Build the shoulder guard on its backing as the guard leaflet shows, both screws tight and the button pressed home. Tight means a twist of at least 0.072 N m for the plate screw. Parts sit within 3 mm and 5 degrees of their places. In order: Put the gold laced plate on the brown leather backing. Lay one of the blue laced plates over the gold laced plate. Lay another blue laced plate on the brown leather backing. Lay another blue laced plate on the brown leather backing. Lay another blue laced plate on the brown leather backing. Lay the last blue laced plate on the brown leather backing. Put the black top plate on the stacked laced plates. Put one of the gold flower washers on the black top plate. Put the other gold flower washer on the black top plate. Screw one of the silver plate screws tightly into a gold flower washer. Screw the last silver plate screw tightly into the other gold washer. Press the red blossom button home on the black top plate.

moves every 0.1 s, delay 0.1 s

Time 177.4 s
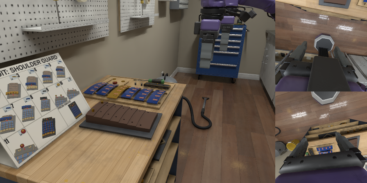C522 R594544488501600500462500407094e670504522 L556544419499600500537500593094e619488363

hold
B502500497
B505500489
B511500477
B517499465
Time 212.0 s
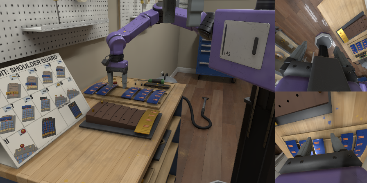C522 R477596507501600499406501534062e534510560 L526512379500600499464500593094e610456381

R473504540500501500500
R474504540
R474503540
R475504540
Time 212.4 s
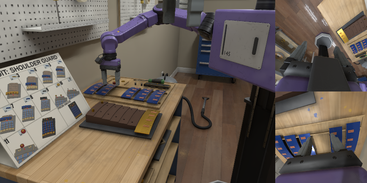C522 R467597522501600498406502534062e534511561 L526512379500600499464500593094e610456381

R474505539
R474506537501501501500
R473506534
R473508531
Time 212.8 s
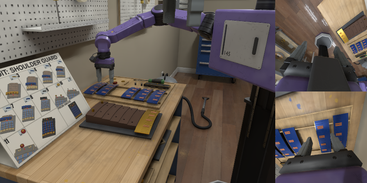C522 R458599536501600498406502535062e532513558 L526512380500600499464500593094e610456381

R474510528
R477516524
R480520519
R484520514
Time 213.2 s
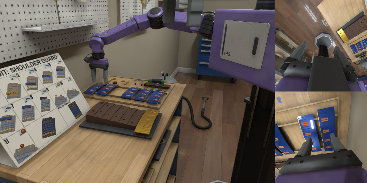C522 R449603546501600499406501535062e526517552 L526512379500600499464500593094e610456381

R488516510
R493509505
hold
hold
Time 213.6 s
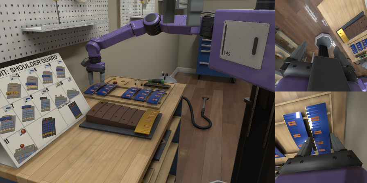C522 R444609550501600499406501535062e522524545 L526512379500600499464500593094e610456381

hold
hold
hold
R500501500
R500502499
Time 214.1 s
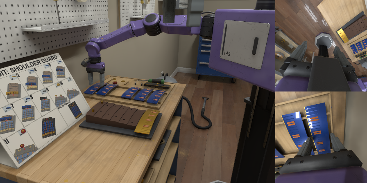C522 R444609550501600499406501535062e522524545 L526512379500600499464500593094e610456381

R500504499
R500505499
R501505499
R501504499
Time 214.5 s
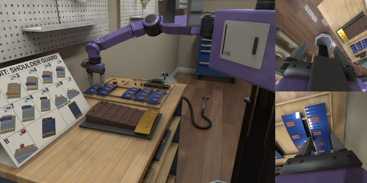C522 R444610550501600499406501535062e522525545 L526512379500600499464500593094e610456381

R501502499500500501500
R500501500
hold
hold
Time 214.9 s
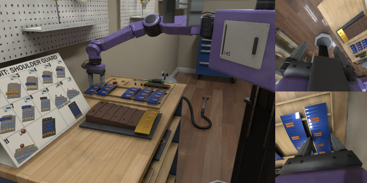C522 R444611550500600499406500535062e522525545 L526512379500600499464500593094e610456381

hold
R500500500500500500482
hold
hold
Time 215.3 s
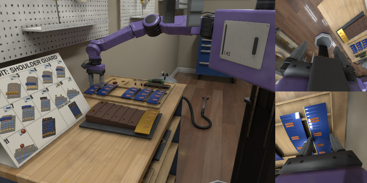C522 R444611550500600499406500535056e522525545 L526512379500600499464500593094e610456381

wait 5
R502490499
R503480497
R505473492
R508474487
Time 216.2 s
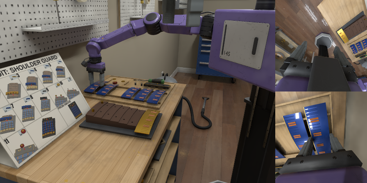C522 R444607549499600499406500535056e523523547 L526512380500600499464500593094e610456381

R512478480
R516483473
R520487466499499499500
R523490460
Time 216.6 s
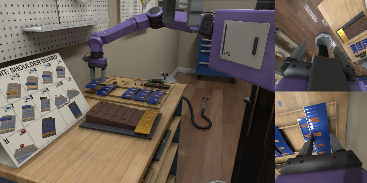C522 R449600542499600499406500535056e527516552 L526512379500600499464500593094e610456381

R526491456
R528493453500499499500
R530494451
R531495451
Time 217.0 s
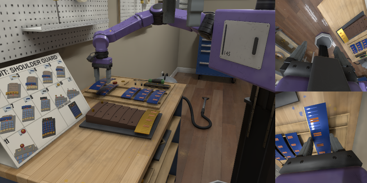C522 R458597527500600499406500534056e530512556 L526512380500600499464500593094e610456381

R530496453
R528496456500499500500
R527498458
R526499459
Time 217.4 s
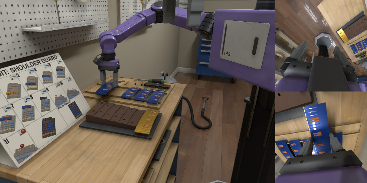C522 R469595510500600499406500533056e531509556 L526512380500600499464500593094e610456381

R526501459
R526501458499499499500
R526501457
R526501458
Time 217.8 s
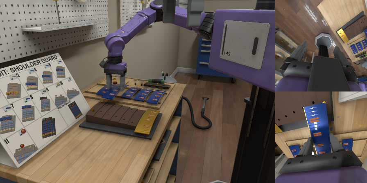C522 R478596496500600499406500533056e529507553 L526512380500600499464500593094e610456381

R526501458500499500500
R526501458
R526502459
R525503459499499500500
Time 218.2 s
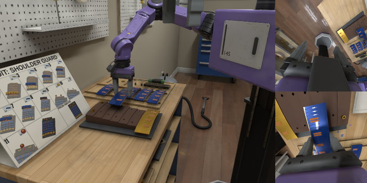C522 R487596481500600499405500532056e526505547 L526512380500600499464500593094e610456381

R525503460
R524502460
R524503462
R523506464500499500500
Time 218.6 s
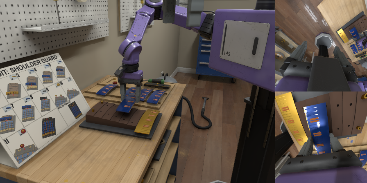C522 R496597467500600499405500531056e522504538 L526512380500600499464501593094e610456381

R521511467
R518516472
R513517479499500500500
R509514485
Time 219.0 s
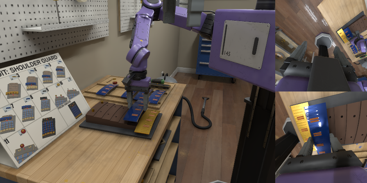C522 R504601455500600500405500530056e518505528 L526512379500600499464500593094e610456381

R505508492
hold
hold
hold
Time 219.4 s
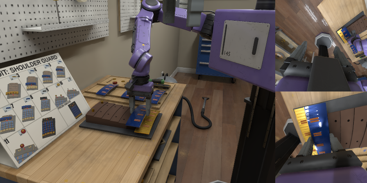C522 R505604452500600499405501530056e517507524 L526512379500600499464500593094e610456381

hold
R500501500
R500502501
R500503501
R500503501
R500503501
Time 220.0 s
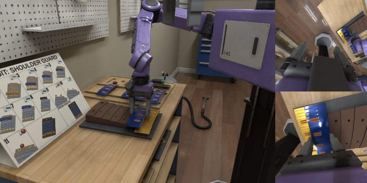C522 R505605453500600499405501530056e517507524 L526512379500600499464500593094e610456381

R500503500
R500503500
R500503500
R500503501
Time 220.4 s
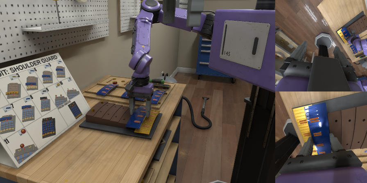C522 R505606453500600499405501530056e516508524 L526512379500600499464500593094e610456381

R500503501
R500504500
R500504499
R500500500
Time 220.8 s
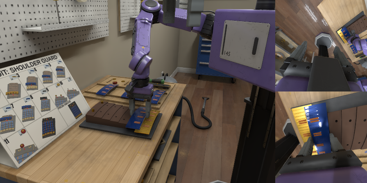C522 R505607453500600499405500530056e516508523 L526512379500600499464500593094e610456381

hold
hold
hold
hold
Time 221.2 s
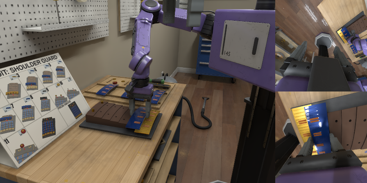C522 R505607453500600499405500530056e516508523 L526512379500600499464500593094e610456381

hold
R500500500500500500515
R500500500500499500506
R500499500
hold
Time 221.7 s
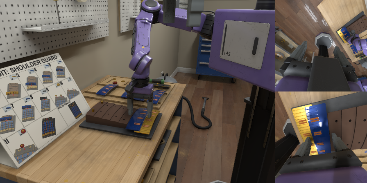C522 R505607453500600499405500530062e516508523 L526512379500600499464500593094e610456381

hold
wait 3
R501492502
R503484506
R506480515500501500500
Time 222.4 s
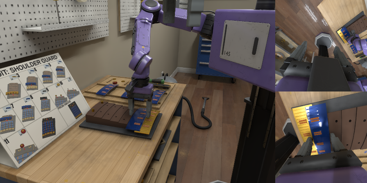C522 R505606453500600499404500529062e516508524 L526512379500600499464500593094e610456381

R510482526
R514487538501502500500
R517491546501502500500
R519495550
